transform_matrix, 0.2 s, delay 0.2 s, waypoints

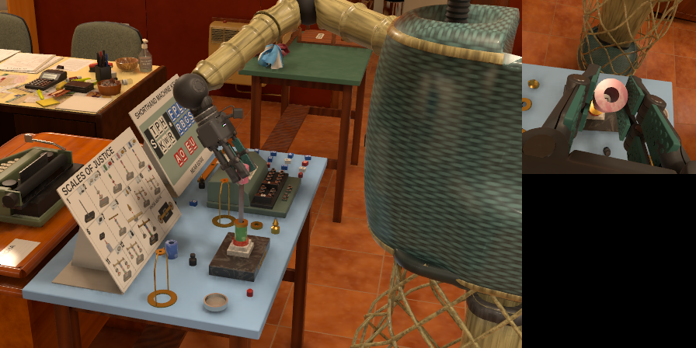R 521 -35 267, -61 -1 -80, -1 100 0, 31. Base. Camera -141 1404 997, 35 -83 -42, -92 -40 3
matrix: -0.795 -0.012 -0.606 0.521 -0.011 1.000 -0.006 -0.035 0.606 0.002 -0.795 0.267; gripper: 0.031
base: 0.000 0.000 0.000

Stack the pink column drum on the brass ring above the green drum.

matrix: -0.795 -0.012 -0.606 0.522 -0.010 1.000 -0.006 -0.035 0.606 0.002 -0.795 0.237; gripper: 0.023
base: 0.000 0.000 0.001
